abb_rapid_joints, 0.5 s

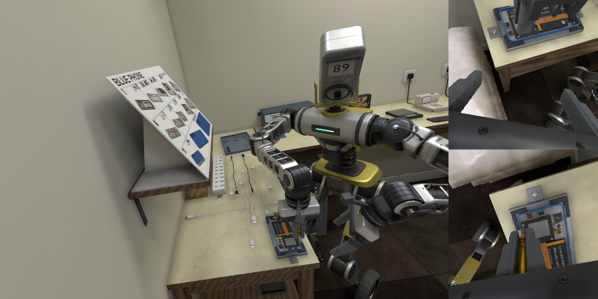R joints 89 -12 -86 55 -94 93 16, 470 116 61, 1 0 -100, 77 -63 1, 9. L joints 45 71 -44 120 96 -64 -27, 410 206 68, 24 -56 -79, -92 -39 0, 110. Torso joints 328. Base. Camera 899 425 612, -51 -75 -41, -77 62 -17
T_ROB_R: MoveAbsJ [88.9,-12.2,-86.2,54.7,-93.7,92.6,16.2], vmax, fine, tool0;
T_ROB_R: g_MoveTo 9.3;
T_ROB_L: MoveAbsJ [45.0,71.4,-44.3,119.9,96.1,-64.4,-27.3], vmax, fine, tool0;
T_ROB_L: g_MoveTo 110.0;
Set_torso [328.1];
Set_base [0.0,0.0,0.0];

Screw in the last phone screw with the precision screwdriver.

T_ROB_R: MoveAbsJ [89.5,-12.0,-87.2,54.9,-92.4,91.7,-45.5], vmax, fine, tool0;
T_ROB_R: g_MoveTo 0.1;
Set_base [-0.1,0.0,0.0];
